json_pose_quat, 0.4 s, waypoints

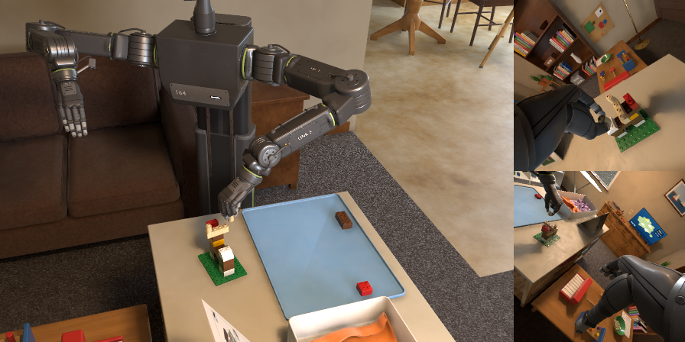R 440 -225 358, 0 0 -100, 79 61 0, 81, tips 13 -10 103, 18 89 104, 3 90 105, -11 90 102, -24 88 86. L 485 214 173, 1 1 -100, -73 69 0, 3, tips 12 -28 105, 15 -51 106, 6 -37 56, -8 -34 51, -17 -32 46. Base. Camera 1500 554 1054, -80 -21 -57, -26 96 1
{"right": {"position": [0.440, -0.225, 0.358], "rotation": [0.000, -0.442, -0.897, 0.000], "gripper": 0.081, "thumb": [0.013, -0.010, 0.103], "index": [0.018, 0.089, 0.104], "middle": [0.003, 0.090, 0.105], "ring": [-0.011, 0.090, 0.102], "little": [-0.024, 0.088, 0.086]}, "left": {"position": [0.485, 0.214, 0.173], "rotation": [0.006, -0.395, 0.919, 0.001], "gripper": 0.003, "thumb": [0.012, -0.028, 0.105], "index": [0.015, -0.051, 0.106], "middle": [0.006, -0.037, 0.056], "ring": [-0.008, -0.034, 0.051], "little": [-0.017, -0.032, 0.046]}, "base": [0.000, 0.000, 0.000]}

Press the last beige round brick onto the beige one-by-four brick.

{"right": {"position": [0.440, -0.226, 0.357], "middle": [0.003, 0.089, 0.105]}, "left": {"position": [0.478, 0.193, 0.153], "rotation": [0.004, -0.368, 0.930, 0.000], "gripper": 0.000, "thumb": [0.014, -0.043, 0.100], "index": [0.016, -0.034, 0.100], "little": [-0.016, -0.032, 0.046]}}
